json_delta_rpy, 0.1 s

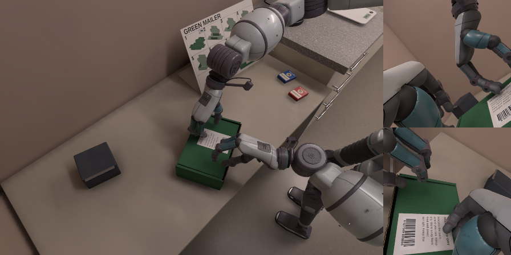R 539 349 909, -9 -18 -98, 23 96 -19, 49, tips 22 25 153, 30 92 155, 4 96 156. L 430 447 934, 59 42 -69, -68 -20 -70, 28, tips 23 -29 155, 30 -77 154, 6 -77 155. Base. Camera 283 819 1628, 34 -48 -81, -81 -59 0

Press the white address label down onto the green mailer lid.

{"right": {"position": {"x": -7.6, "y": -1.8, "z": -0.2}, "grip": 0.42, "middle": {"middle_x": 0.1, "middle_y": -1.0, "middle_z": -1.0}}, "left": {"position": {"x": -15.1, "y": 4.2, "z": 5.2}, "grip": 0.16, "thumb": {"thumb_x": 0.0, "thumb_y": -1.0, "thumb_z": 0.0}}}
